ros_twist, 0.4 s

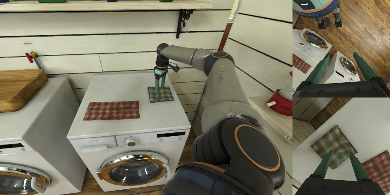R 423 -605 918, 2 0 -100, -5 100 0, 55. L 368 163 1182, 0 0 -100, 0 100 0, 80. Camera 93 -66 1362, 49 -60 -63, -78 -63 0

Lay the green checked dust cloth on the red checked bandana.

right_twist: {linear: {x: 0.020, y: -0.054, z: -0.101}, angular: {x: 0.00, y: -0.07, z: 0.00}}
right_gripper: {position: 0.050}
left_twist: {linear: {x: 0.000, y: 0.000, z: 0.000}, angular: {x: 0.00, y: 0.00, z: 0.00}}
left_gripper: {position: 0.080}
